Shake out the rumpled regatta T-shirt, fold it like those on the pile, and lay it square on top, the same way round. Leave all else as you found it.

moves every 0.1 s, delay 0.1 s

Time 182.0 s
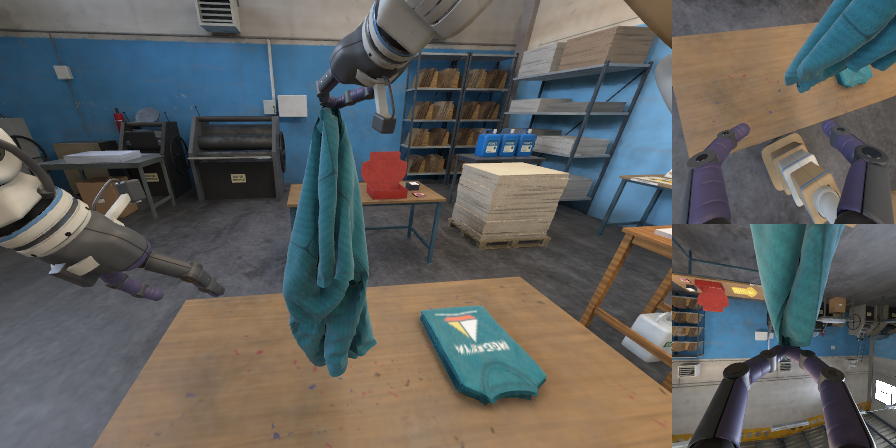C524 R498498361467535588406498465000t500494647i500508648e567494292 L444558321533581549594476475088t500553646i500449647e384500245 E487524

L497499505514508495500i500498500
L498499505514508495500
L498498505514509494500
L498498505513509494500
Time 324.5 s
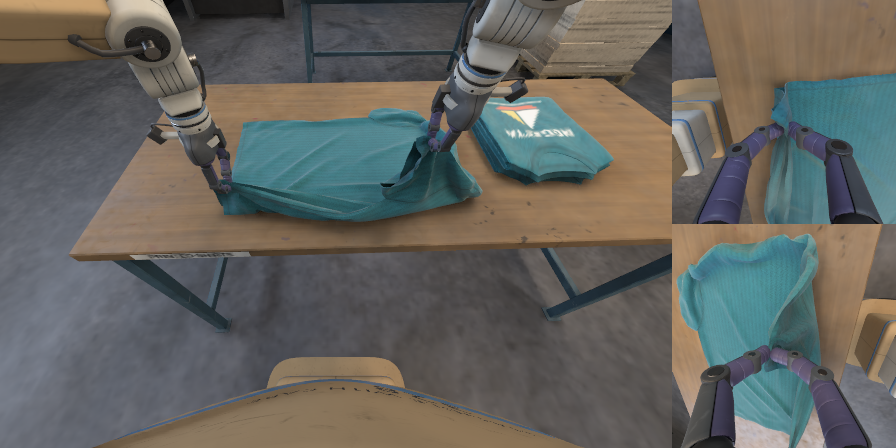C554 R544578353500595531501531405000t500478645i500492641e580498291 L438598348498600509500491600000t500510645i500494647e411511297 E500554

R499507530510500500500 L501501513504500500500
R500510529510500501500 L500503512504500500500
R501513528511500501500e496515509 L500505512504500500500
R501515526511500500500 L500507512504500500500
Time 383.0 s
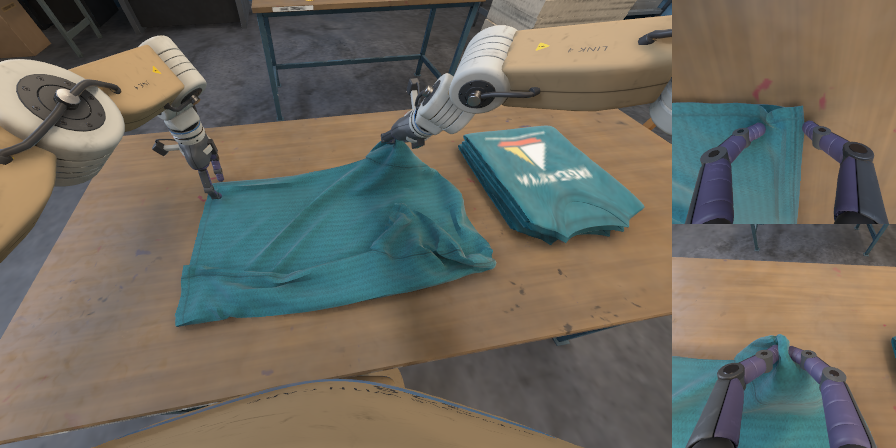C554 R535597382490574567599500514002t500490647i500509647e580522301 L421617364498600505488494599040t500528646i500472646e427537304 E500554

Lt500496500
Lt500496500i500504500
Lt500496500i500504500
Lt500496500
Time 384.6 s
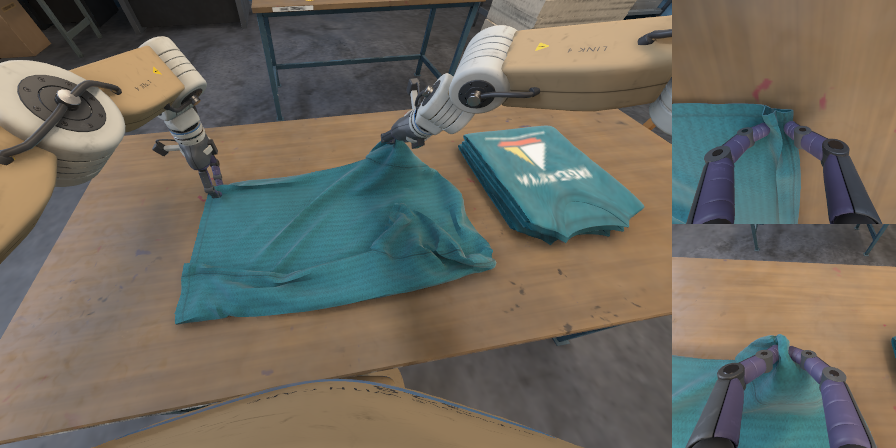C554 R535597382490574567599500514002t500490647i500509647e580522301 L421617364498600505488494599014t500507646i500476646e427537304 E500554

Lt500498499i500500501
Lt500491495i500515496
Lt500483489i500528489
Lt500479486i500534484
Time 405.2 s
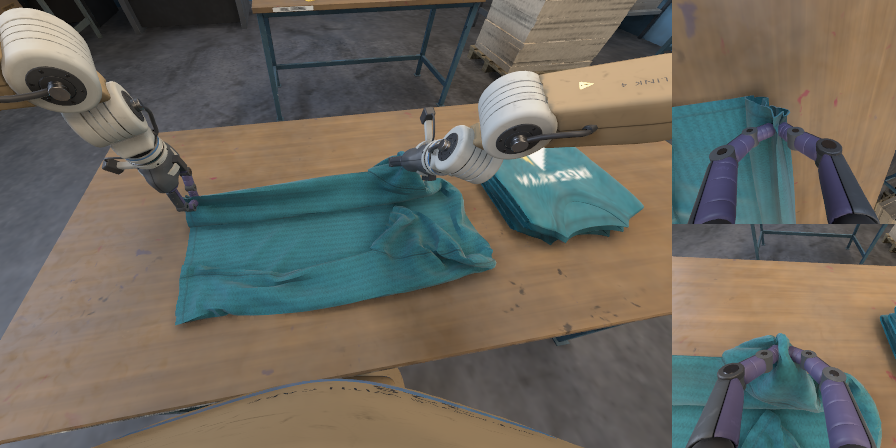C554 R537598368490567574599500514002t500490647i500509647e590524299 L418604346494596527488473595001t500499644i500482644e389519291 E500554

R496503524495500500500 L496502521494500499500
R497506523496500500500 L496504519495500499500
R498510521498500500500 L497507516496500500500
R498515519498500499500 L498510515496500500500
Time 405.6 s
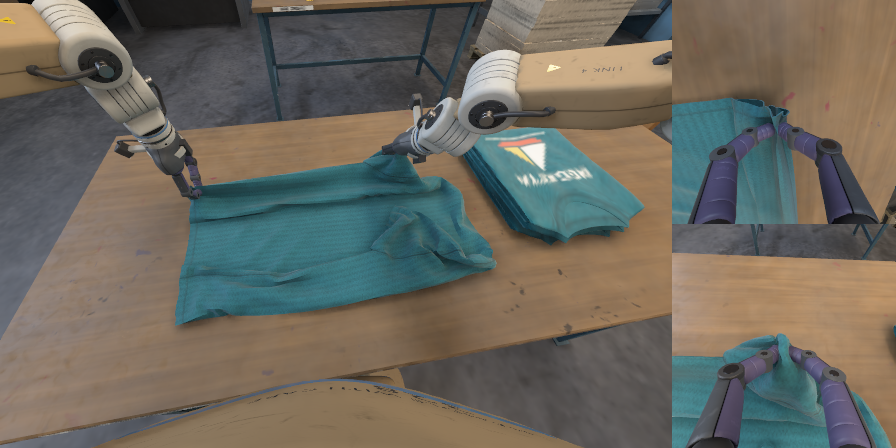C554 R535601378490572569599501514002t500490647i500509647e583527301 L416606355496598517488482598001t500499644i500482644e399522296 E500554

R498518517 L499510514497500500500
R498517513499500500500 L499509511498500500500
R499513508 L500507507499500500500
R500506503 L500503503
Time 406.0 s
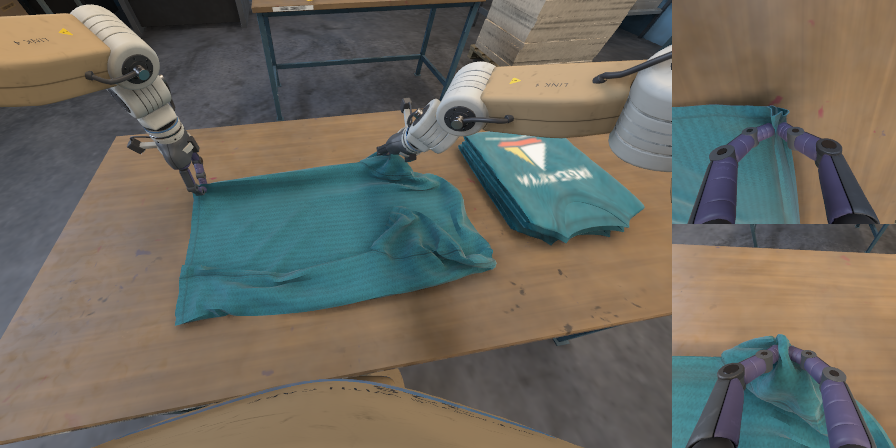C554 R534609385491574567599500514002t500490647i500509647e577532302 L416611361497599512488487598001t500499644i500482645e408526300 E500554

R501502500
hold
hold
hold
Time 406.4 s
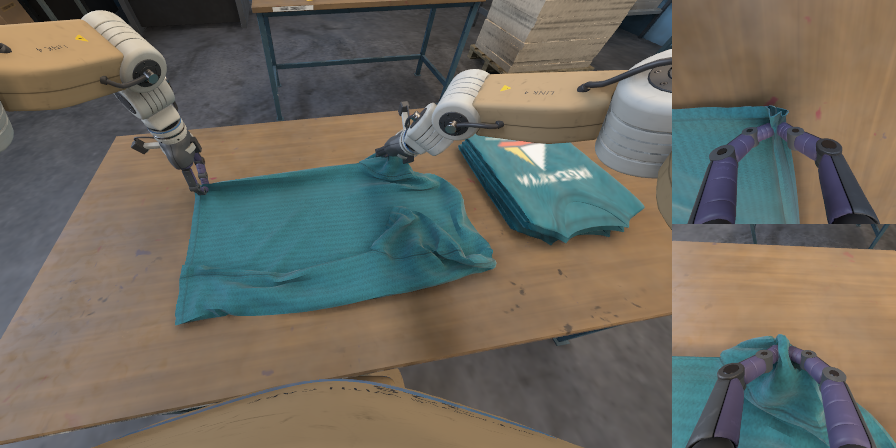C554 R534610386491574567599500514002t500490647i500509647e577533303 L416612361497599513488487598001t500499644i500482644e409527301 E500554

hold
hold
L501499497
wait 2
L500498497
hold
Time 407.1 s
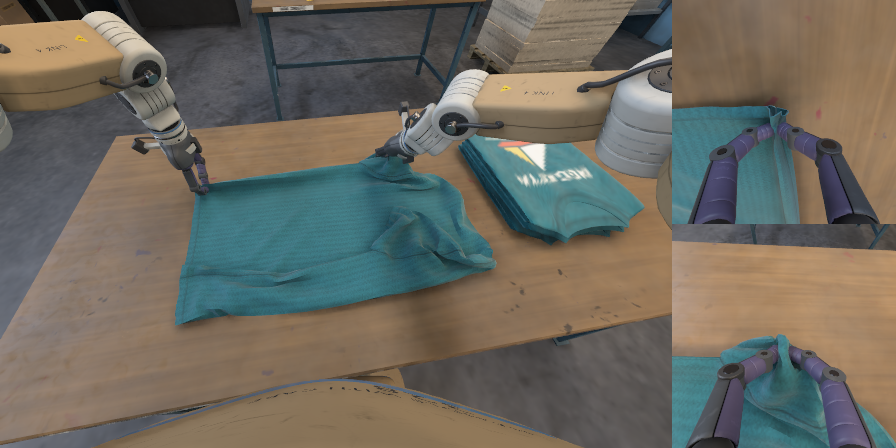C554 R534610386491574567599500514002t500490647i500509647e577533303 L416612361496599513488487598001t500499644i500482644e409527301 E500554

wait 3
R501498498
R502494494501500500500 L501497493501500500500
R503489490502499500500 L501493489504500500500
R503484485503499501500 L501489485507500501500
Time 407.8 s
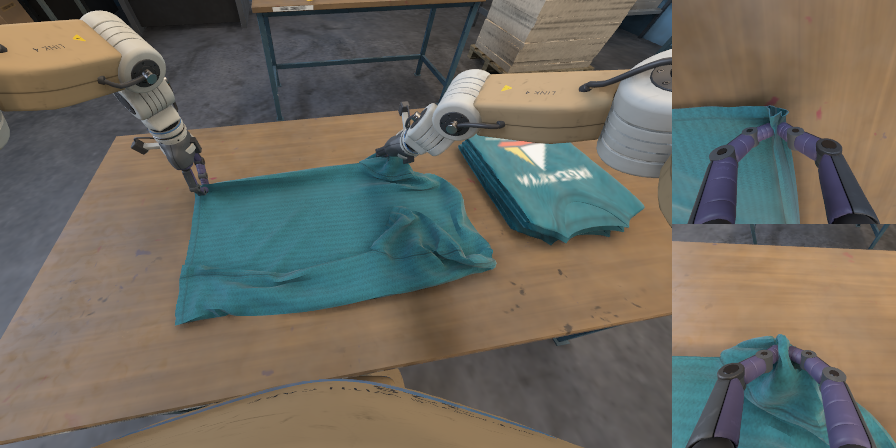C554 R534609385490573568599500514002t500490647i500509647e579531302 L416611360496599514488486598001t500499644i500482644e404525299 E500554

R504483481504500501500 L502488482508500501500
R505486479505500501500 L502491481508500501500
R506490478505500500500 L502494481508500501500
R506493477505500500500e513494495 L502495481508500501500e481496488
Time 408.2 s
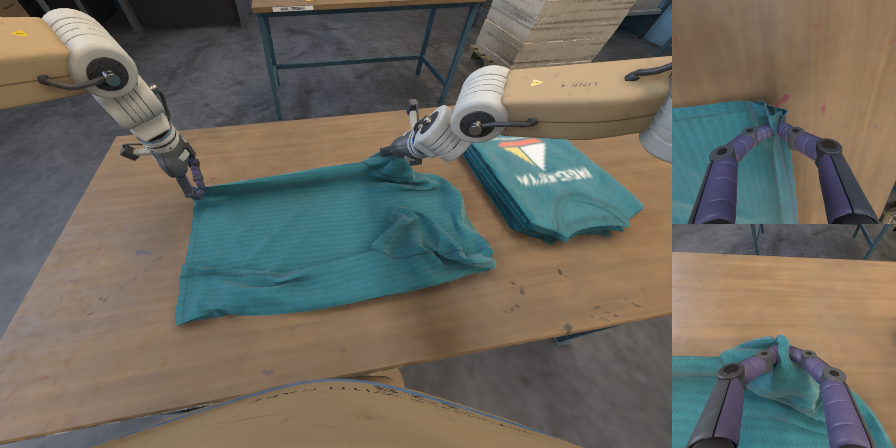C554 R536603378489568572599500514002t500490647i500509647e587528300 L416608354495597525488474596001t500499644i500482644e391522293 E500554

R506495477505500501500e513495495 L503495481507500501500
R506496476505500501500 L503496480507500501500
R507497475505500501500 L504498479507500501500
R506500475505500501500 L504500479507500501500
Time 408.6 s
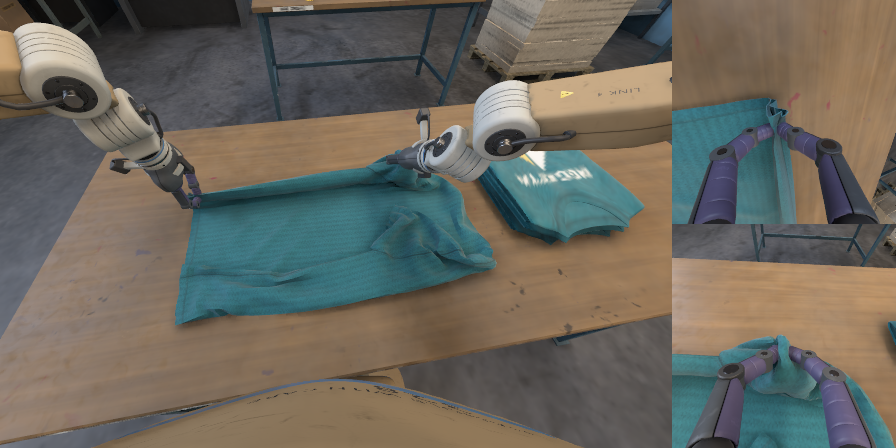C554 R538601368489563577599500515002t500490647i500509647e593526298 L417606347493593536488463592001t500499644i500482644e384521288 E500554

R505502477505500501500 L504501481506500501500
R504505477505500501500 L504503481505500501500
R504507477504500501500 L504504480505500501500
R504508480504500500500 L503504482504500501500
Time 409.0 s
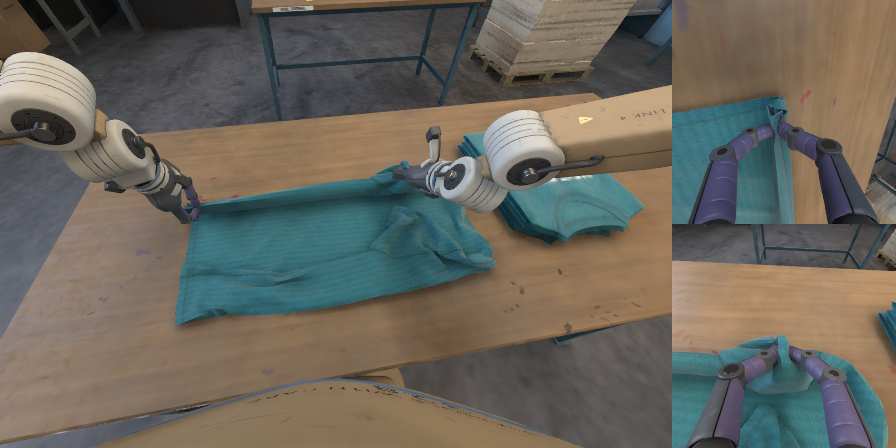C554 R540602359488557581599501515002t500490647i500509647e598529297 L419607339492589544489455589000t500500644i500482644e381522286 E500554

R504506484503500500500 L502504486503500500500
L501502493
R501499497
hold
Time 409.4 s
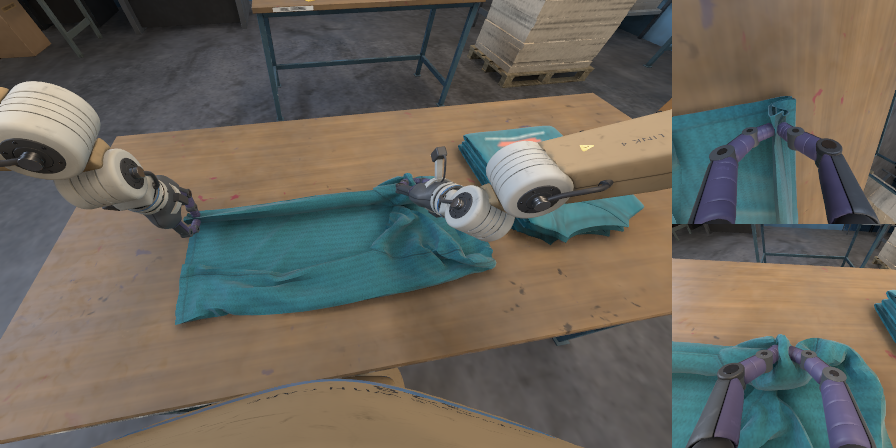C554 R541605354487554583599500515002t500490647i500509647e599531296 L420609335492588547489452587000t500500644i500482644e380523286 E500554

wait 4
L500498500
hold
hold
hold
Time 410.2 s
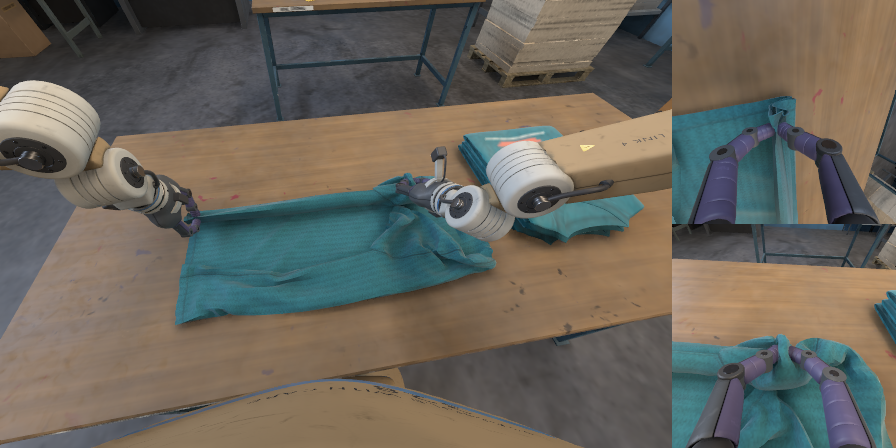C554 R541605354487554583599500515002t500490647i500509647e599531296 L420609335492588547489452587000t500499644i500482644e380523286 E500554

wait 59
R501499494 L501500497501500501500
R501500490501501500500 L502501494502500501500
R502501486 L502503491503500501500
R503503485 L502503489504500501500
R504504484 L502504488504500501500
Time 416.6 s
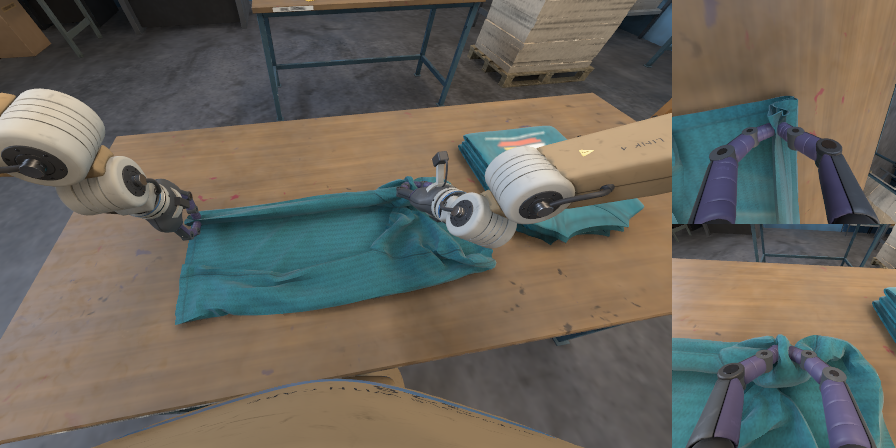C554 R541605350488554584599500514002t500490647i500509647e599532296 L420610333491586550489449586000t500499644i500482644e381524286 E500554

R503505484 L502504489503500501500
R503506484 L502505490503500501500
R503508484 L502506490503500501500
R503507487 L502505491
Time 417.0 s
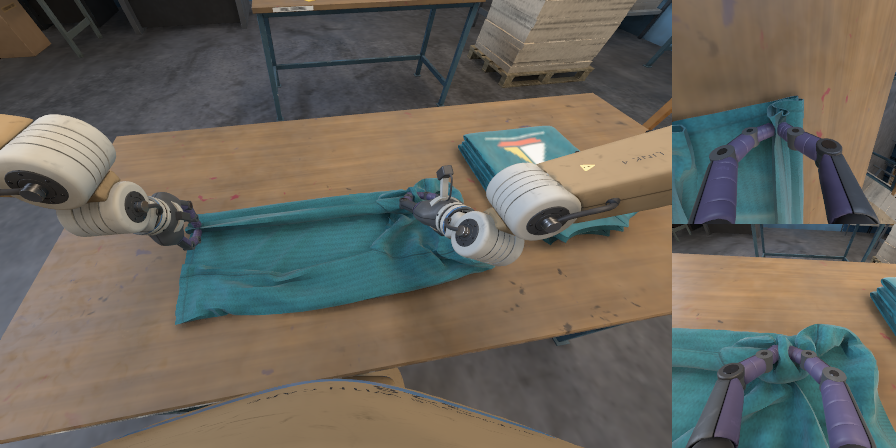C554 R543608344488554584599500514002t500490647i500509647e600535296 L421612329490583554490445583000t500499644i500482644e382526288 E500554

R502505491 L502504493502500500500
R501502495
hold
L500498499
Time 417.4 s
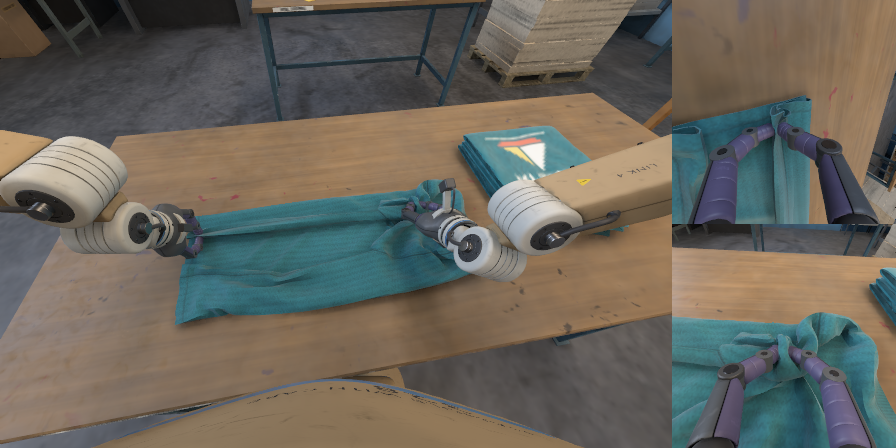C554 R544611341488553584599500514002t500490647i500509647e600535296 L421614327490582556490443582000t500500644i500482644e383527289 E500554

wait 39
Rt500521488i500471482 L500498498t500486491i500526489
Rt500503496i500492494 Lt500502498i500513496
Rt500486499i500514499 Lt500518501i500500501
Rt500482500i500520500 L501497499t500521502i500495502
Rt500481500i500522501 Lt500520502i500491503
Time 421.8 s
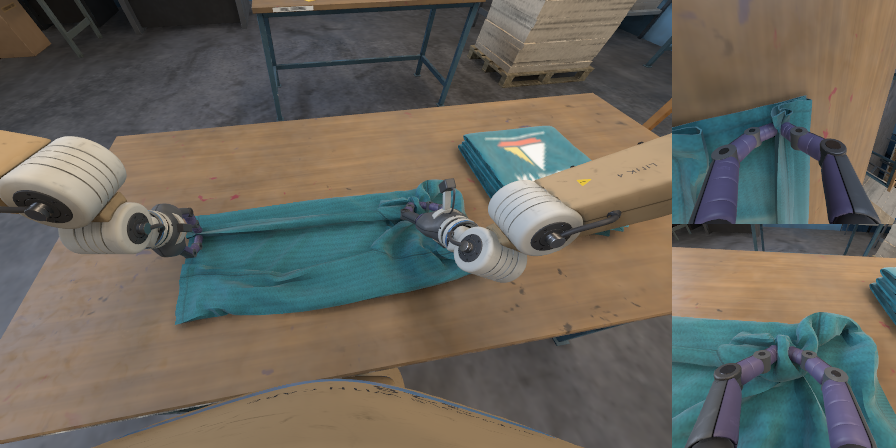C554 R544611341488554584599500514013t500483645i500513645e600535296 L421614327490582556490443582007t500510644i500486644e383527289 E500554

Rt500490500i500512501 L502497498t500509501i500494502
Rt500498500i500504500 L501497498t500502500
Rt500501500i500499500 Lt500498500i500501500
Rt500505499i500492498 Li500501500
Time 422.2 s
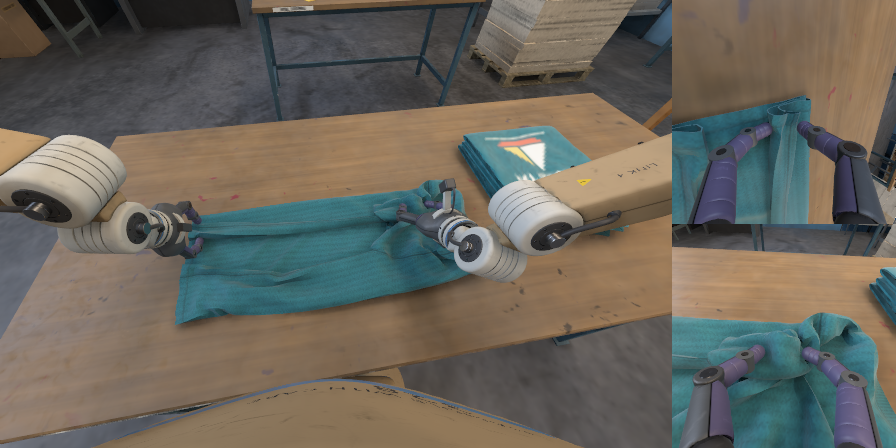C554 R544611341488554584599500514042t500470646i500529646e600535296 L421613327490582556490443582028t500523646i500479647e383527289 E500554

Rt500509498i500486497
Rt500510498i500485496
Rt500506499i500491498
Ri500497500
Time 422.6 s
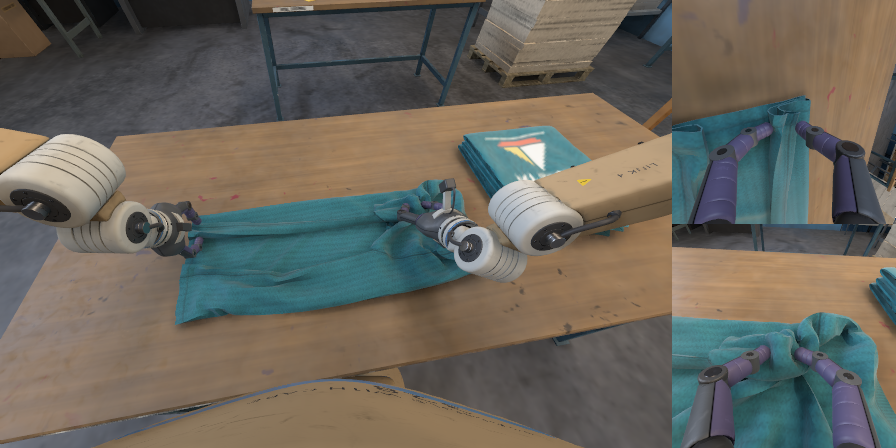C554 R544611341488554584599500514020t500479644i500516643e600535296 L421613327490582556490443582025t500521646i500479647e383527289 E500554

Rt500500501i500501502
R499498498i500503502
Rt500499501i500503502
hold
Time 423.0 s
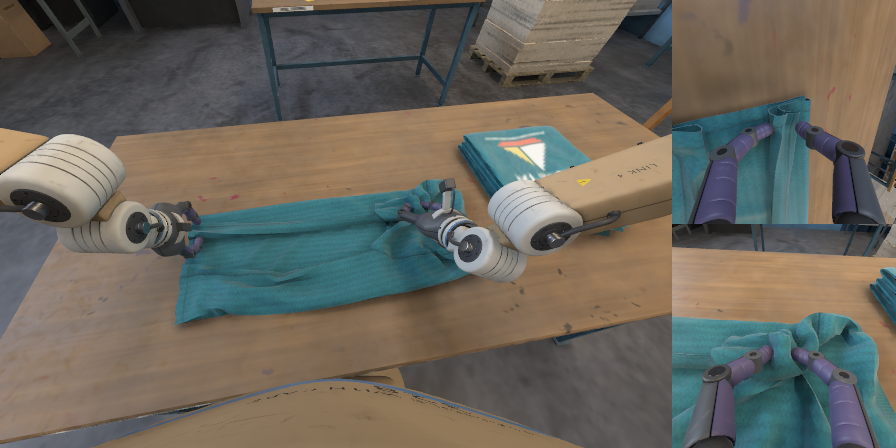C554 R543611341488554584599500514020t500480645i500516645e600535296 L421613327490582556490443582025t500521646i500479647e383527289 E500554

Ri500502501
Rt500500501
L501499499498500500500
R500498499 L501498499495500499500e498493497
R498496498498499501500 L501497496492500498500
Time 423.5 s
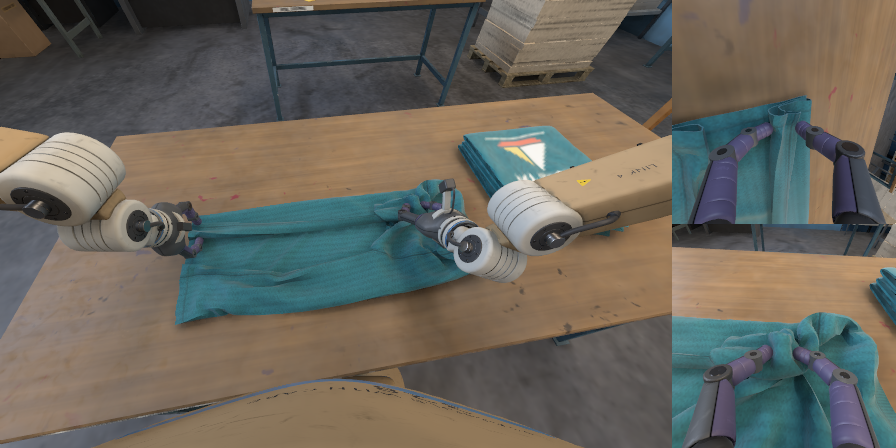C554 R543611341488554584599500514022t500479646i500518646e600535296 L421613327490584553490446584025t500521646i500479647e383526288 E500554

R499491497495499500500e508514495 L502497491489500498500
R501486497493500499500e504513498 L503499488488500498500
R504482499491502499500 L502496489489500498500
R503476501488503499500 L501493492489500498500
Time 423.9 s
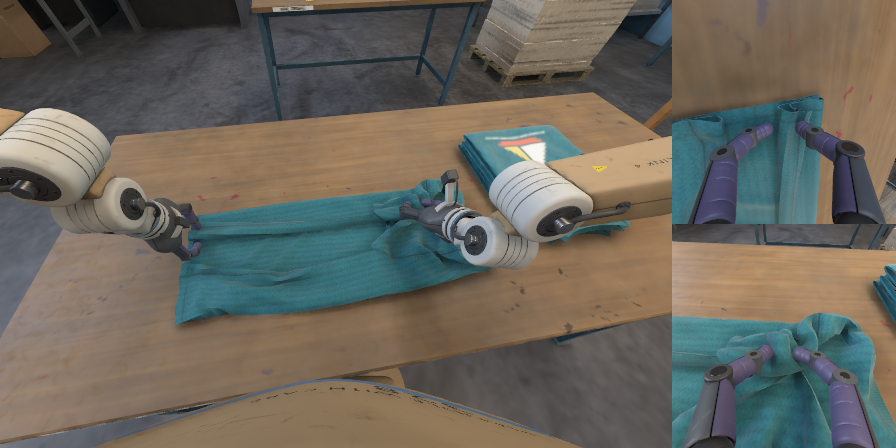C554 R543606340487561578599502515022t500479646i500518646e601536295 L422613323493592539489460591025t500521646i500479647e381523286 E500554

R505473503487504500500t500493500i500509501e497460499 L499485495490500498500
R507470505487505501500t500492500i500510501e501459494 L499475498492500499500
R507471506488506503500 L498471499494500499500
R507473506488508504500 L498473500494500499500e500479492
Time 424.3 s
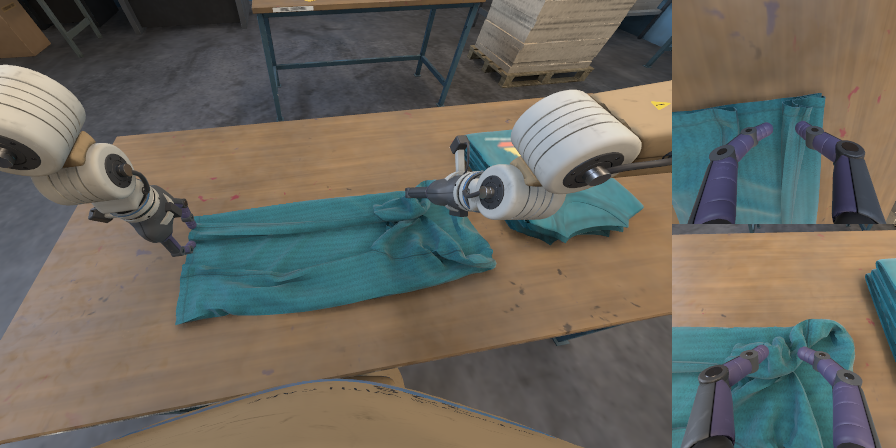C554 R546596342491574567600506507038t500472646i500526647e602522293 L421605321495596528488471595025t500521646i500479647e380517284 E500554

R507475507489510505500e502479493 L497475501e503479493
R508478507490511506500e498477493 L496477502497500500500
R509479507490512506500e500481493 L495478503497499500500
R510480507490512506500e500487495 L494478504497500500500e503484494
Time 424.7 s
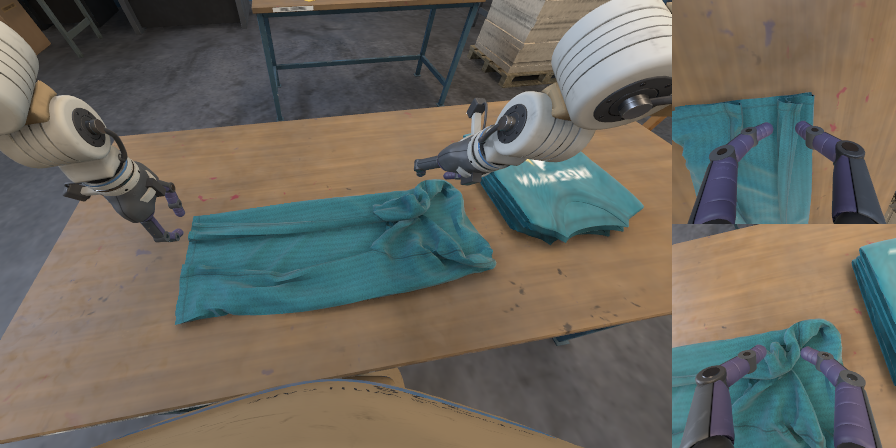C554 R549587345494583556599514491040t500471646i500528647e602513290 L420596322496597523487477596025t500521646i500479647e380510280 E500554

R512482509490512506500e500491496 L494479505498500500500e504483494
R513484509491512506500e499491497 L493479506498500500500
R512487509492511506500e497491497 L494483506498500500500
R510489507494509504500e496492498 L495487505
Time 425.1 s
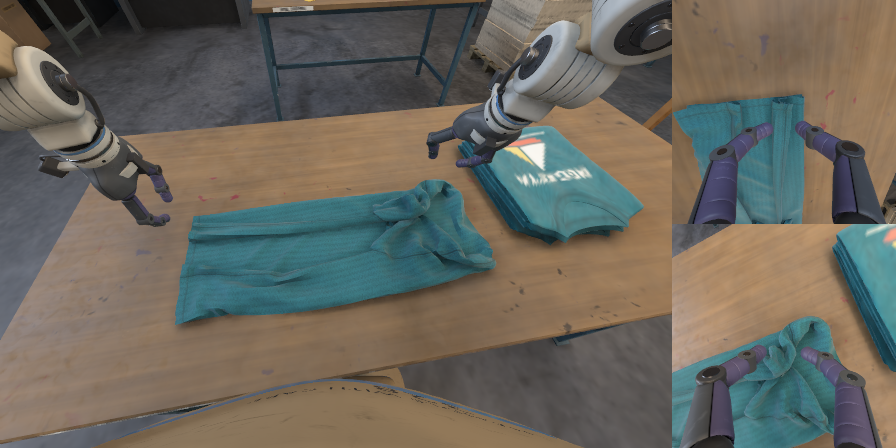C554 R554581349494589545594520472040t500471646i500528647e602509288 L417588325496598520487480597025t500521646i500479647e381505278 E500554

R507493504496505502500e496495500 L497492502499500500500
R503496501
hold
hold
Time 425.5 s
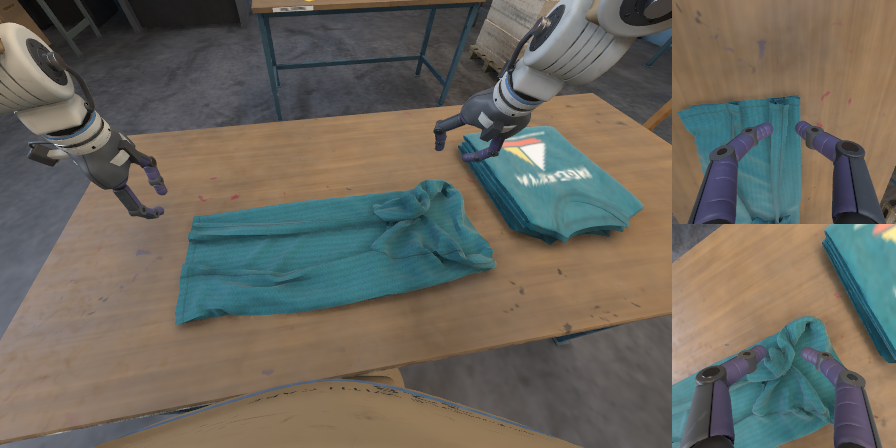C554 R556580350495591542592521467040t500471646i500528647e602507288 L416586326496598519487481597025t500521646i500479647e381504277 E500554

hold
hold
hold
R501499499
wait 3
B498504502
B492512507
B485523512
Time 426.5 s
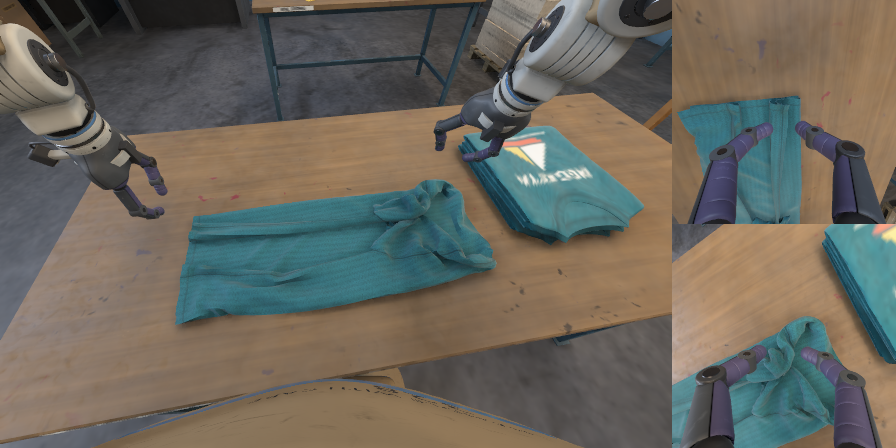C554 R556580350494591542592521467040t500471646i500528647e600507287 L416586326496598519488481597025t500521646i500479647e379504276 E500554

B479533518
L496499498 B474540522
B471545525
B469547527
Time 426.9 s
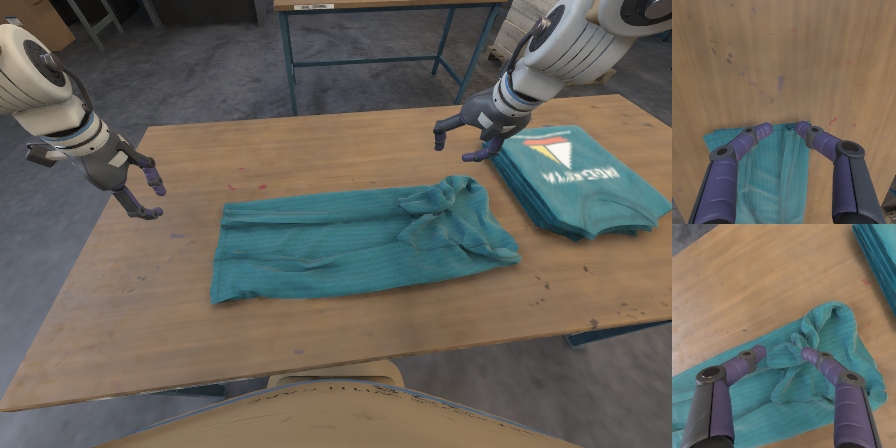C554 R556580349495590542592521467040t500471646i500528647e599507287 L416586326496598519487481597025t500521646i500479647e378504274 E500554

B468548527
B471544525
B476538521
B481530516
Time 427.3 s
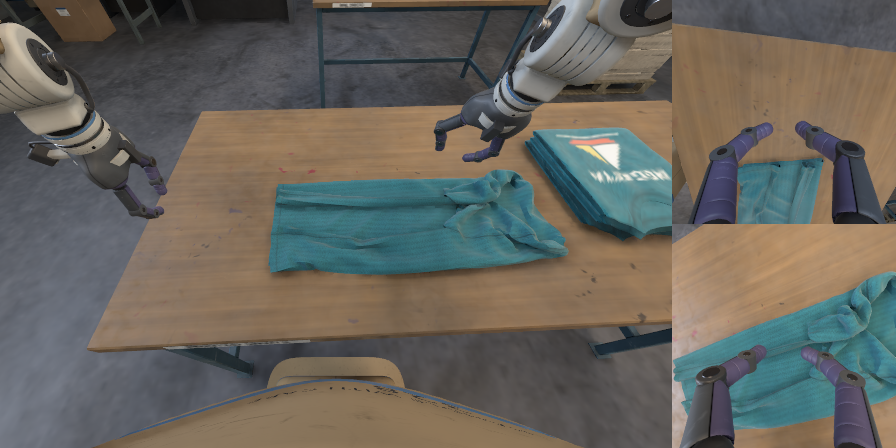C554 R556580350495591542592521467040t500471646i500528647e600508288 L416586326496598519487480597025t500521646i500479647e380504276 E500554

B488519510
hold
hold
hold
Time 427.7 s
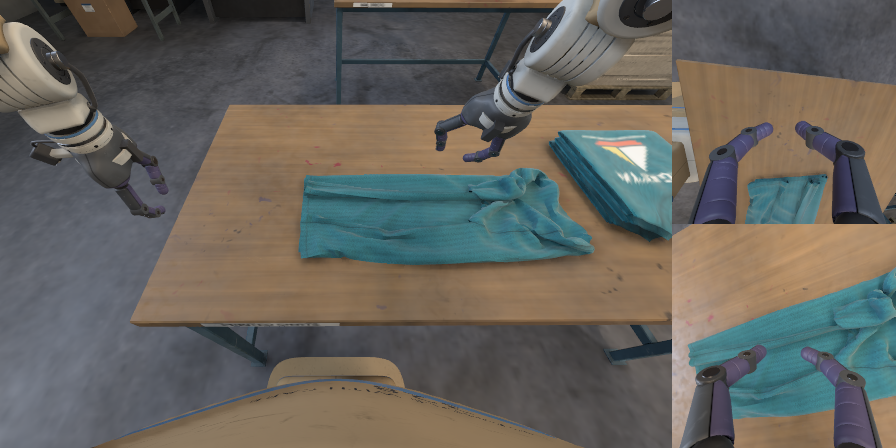C554 R557580350495591542592521467040t500471646i500528647e603508288 L417587327496598519487481597025t500521646i500479647e383504278 E500554

hold
hold
hold
hold
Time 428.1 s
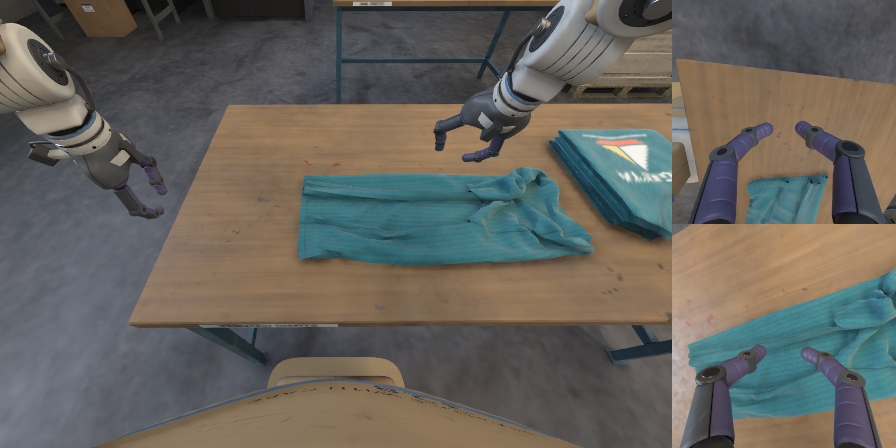C554 R556580350495591542592521467040t500471646i500528647e602507288 L416586326496598519488481597025t500521646i500479647e381504277 E500554

R500499499t500499500i500501500 Lt500501500i500499500
R497499497500503502500t500497500i500503500 L504499501501504501500t500510500i500490500
R492498494500506504500 L508500503501508501500
R487499491499510505500 L514500505502512502500
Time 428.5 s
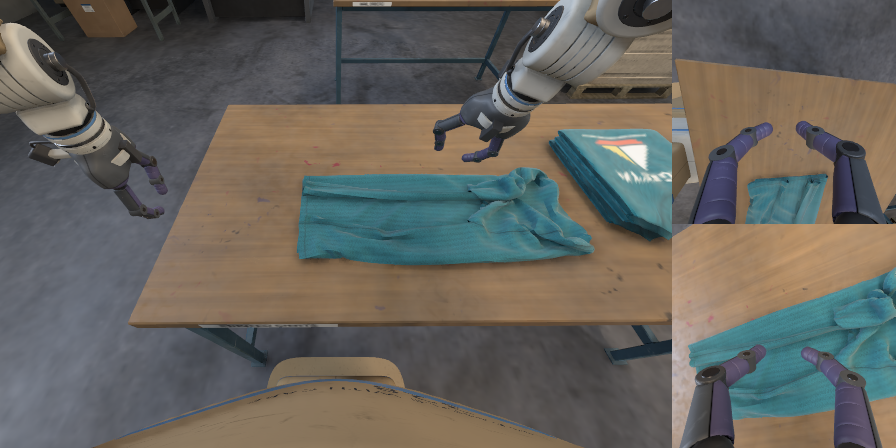C554 R555580349494590542591522464043t500470646i500529647e602508288 L417587327496598520491480598035t500527646i500475647e382504278 E500554

R483500489499512507500e490497504 L518499507503514502500i500496500
R482502488499513508500e489494503 L519499508503516503500
R482502488499514508500e489495503 L519499508503517503500
R482502489498514508500 L518500508503516503500
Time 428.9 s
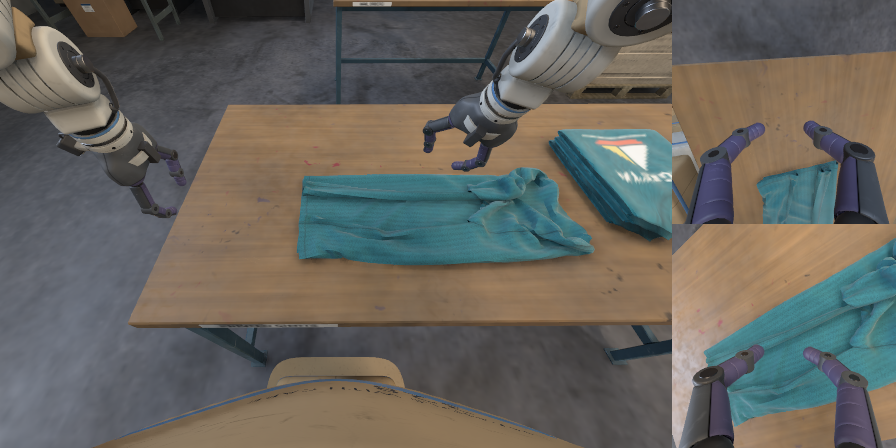C554 R548581345493590542581530449045t500468646i500530647e598506289 L424587330497597524513477596045t500531646i500469647e387503282 E500554

R483503489498513508500 L518500510503516502500
R483503489499513507500 L518500510502516502500
R483503489499513507500 L518500509502517502500
R482502489499513508500 L518501509503516502500
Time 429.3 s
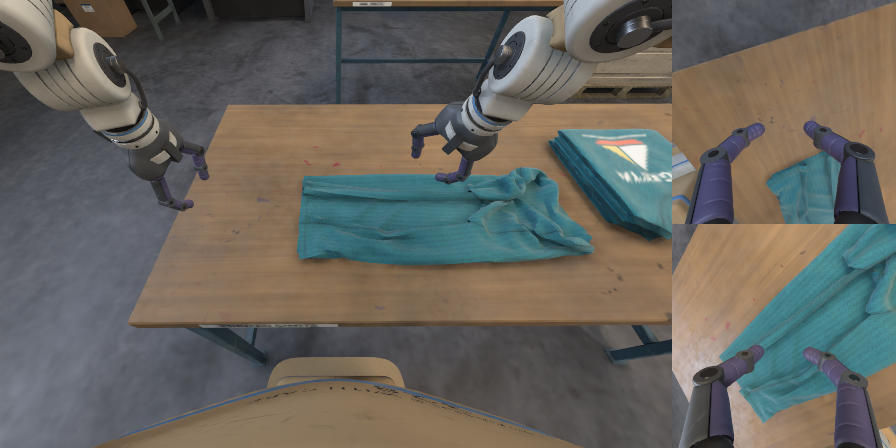C554 R540582341492590542565537434046t500468646i500531647e594506291 L432587335500596527536475590045t500531646i500469647e392503285 E500554

R481502488499514508500 L518502509503516503500
R481503488498514508500 L517502509503516503500
R481504490498513508500 L516503508503516502500
R481505491499513508500 L515503508503516502500
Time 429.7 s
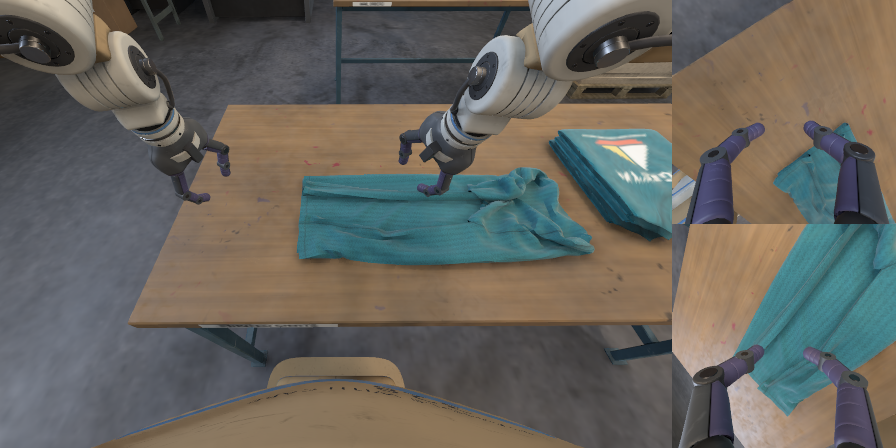C554 R532584337490590542546542422046t500468646i500531647e589507294 L440589339503595530557474578045t500531646i500469647e397503289 E500554

R481505491499514508500 L516502508503517502500
R482505490499513508500e484498504 L515501508503517503500e512500505
R483504490499513508500e483494501 L516502509503517503500e513500506
R483504490499514508500e483496502 L517502509503516502500
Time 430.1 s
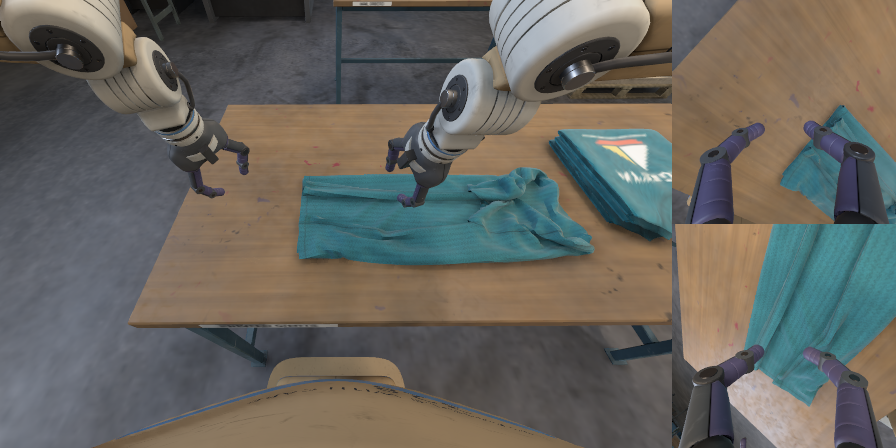C554 R524587333488589543525545414046t500468646i500531647e582506295 L447590343507594532575474561045t500531646i500469647e402503291 E500554

R482505490498514508500 L518503508503516502500
R481505490498513508500 L517503508503516502500
R481504491498513508500 L515503509504516503500
R482505491498513509500 L514503509505516503500
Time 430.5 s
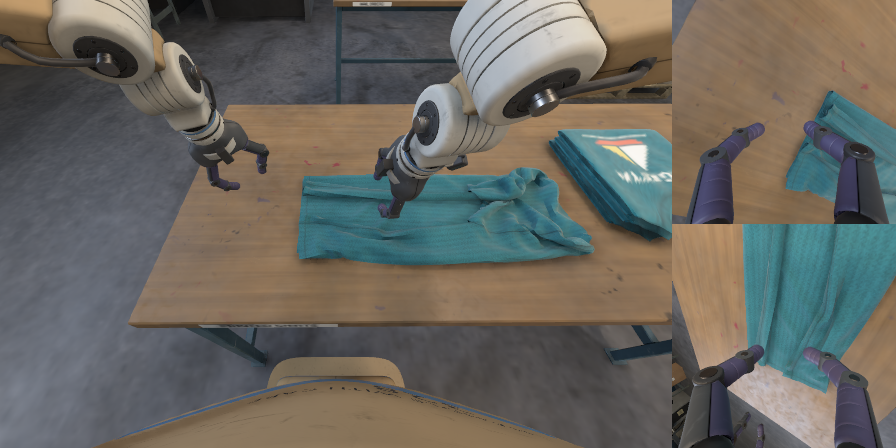C554 R517589330486589543503544410046t500468646i500531647e575507297 L454592347511593534588475541045t500531646i500469647e407505293 E500554

R482506491497513509500 L515504508505516503500
R482507491497513510500 L515505507505516503500
R483508492497513510500 L514505507505516503500
R483509493497513510500 L514505507505516504500
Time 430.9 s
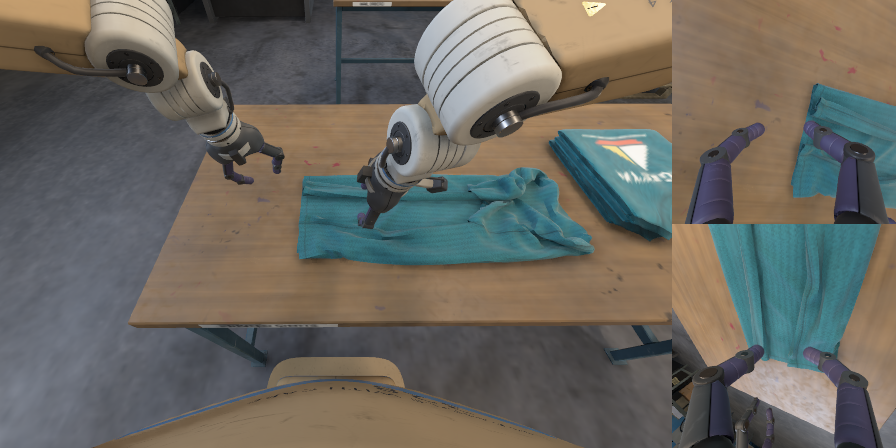C554 R509592327483589543480539410046t500468646i500531647e569511299 L460594351515592537596477518045t500531646i500469647e411507295 E500554

R483509493496513510500 L513505507505515504500
R483508493497513510500 L514507508505516503500
R483508493497513510500 L513508507505516503500
R483510493497513510500 L512509507505515503500
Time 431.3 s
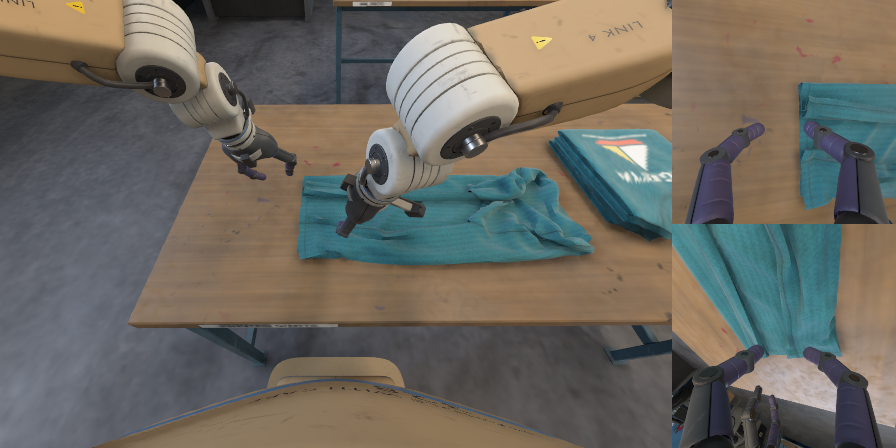C554 R501596324479588542458531415046t500468646i500531647e564515300 L466597355519590539598482494045t500531646i500469647e414509297 E500554

R483512493497512510500 L512510507505515503500
R483513494497512510500 L513511508506516503500
R483513494497513510500 L513512508506516503500e507516507
R483513493497513510500 L513510508505515503500e507515506
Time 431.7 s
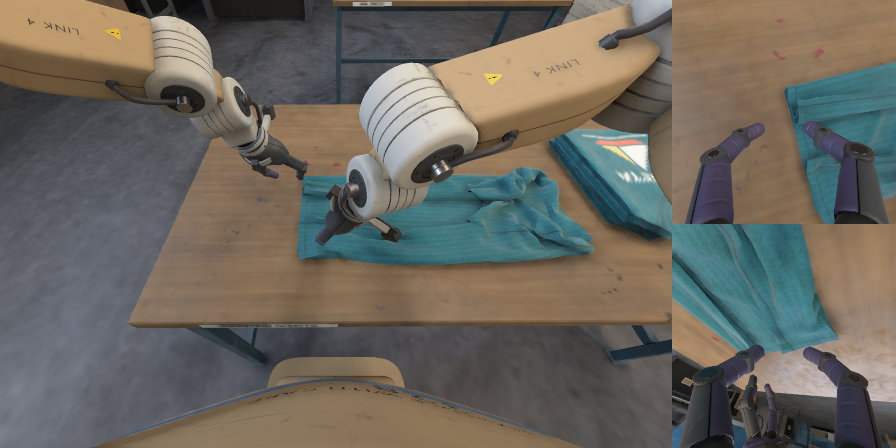C554 R493602322474587542439519423046t500468646i500531647e559521302 L472602358524588541595488471045t500531646i500469647e417513299 E500554

R483514492497513510500 L512510508505516504500e508515506
R483513493497513510500 L512509508505516504500e507517506
R483512494497512510500 L511510508505515503500e505517505
R485510495497511509500 L510509506504513502500e504515504
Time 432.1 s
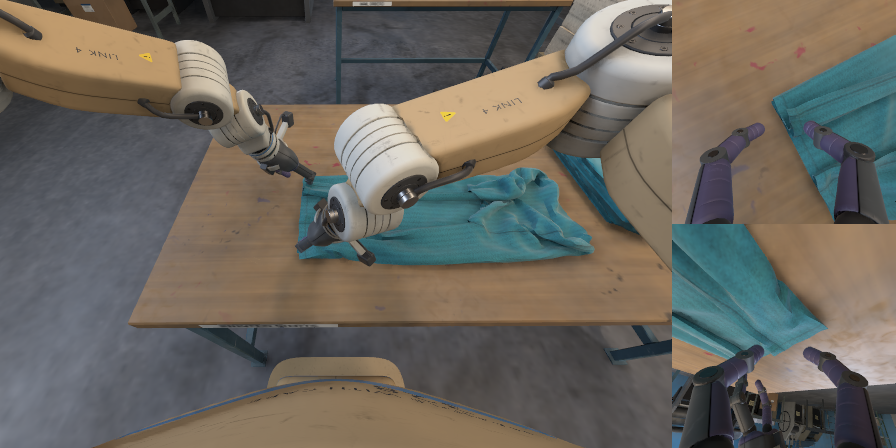C554 R486608320470585544424506436046t500468646i500531647e553529302 L477607362528587540586496449045t500531646i500469647e420519302 E500554

R489506496498508506500 L507506503503509502500
R494502497 L505502501502505501500
R498500498500501501500
R501499499
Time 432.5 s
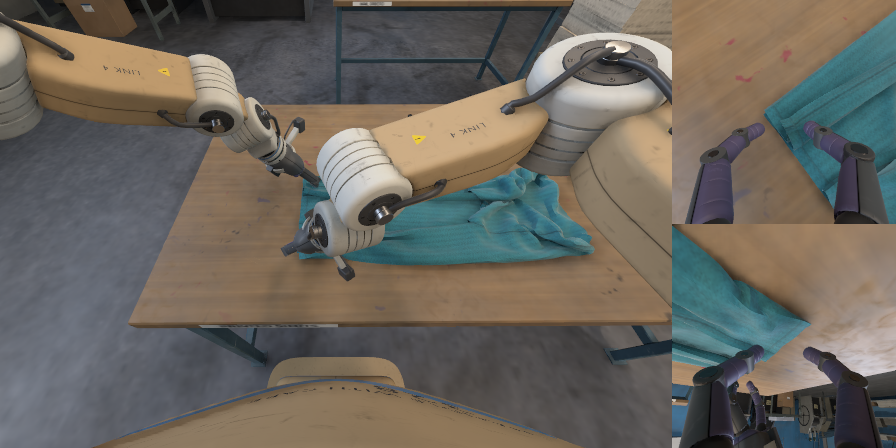C554 R481611319468584544418499443046t500468646i500531647e551531302 L480610363531586540580499440045t500531646i500469647e421522302 E500554

hold
hold
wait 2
L499498498
hold
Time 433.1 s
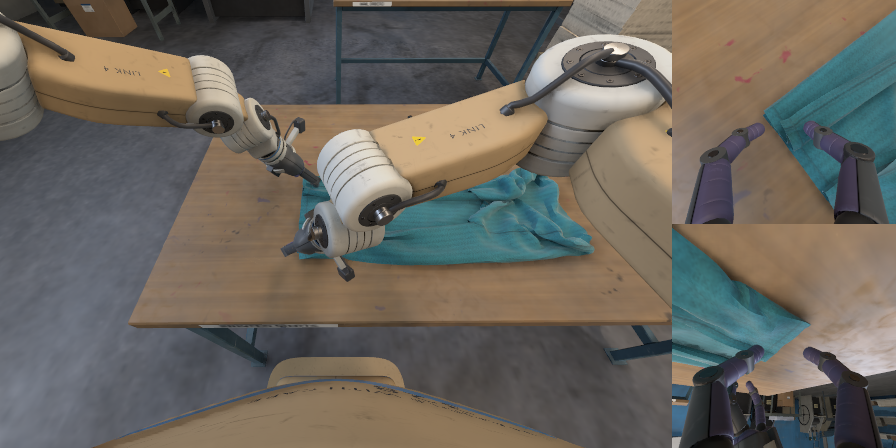C554 R482611319468584545418499443046t500468646i500531647e551531302 L480610363531586540580499440045t500531646i500469647e421521302 E500554

hold
L501499499
hold
R500499499 L501500500
R499501500 L501501501
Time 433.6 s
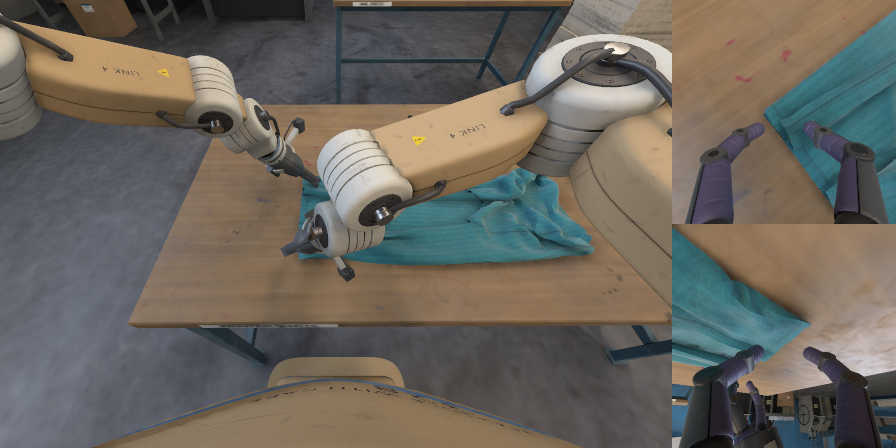C554 R482611319468584545418499443046t500468646i500531647e551531302 L479610363531586540580499440045t500531646i500469647e421522302 E500554

R498504502 L502503502
R497506503 L502505502
R497507502 L502507502
R498507502 L501508502
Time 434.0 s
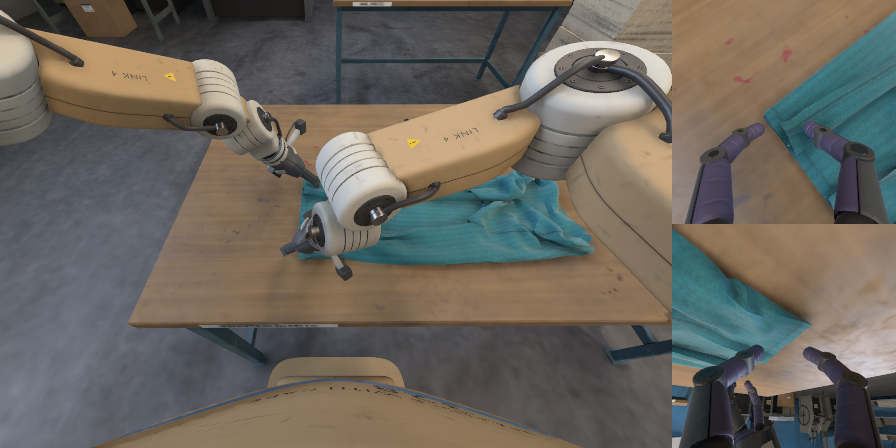C554 R480613320468584544418499443046t500468646i500531647e550534302 L480612365531586540580499440045t500531646i500469647e423524303 E500554

R499507501 L501508501
R499508500 L500507500
R500507499 L500507499
R500506499 L500505499
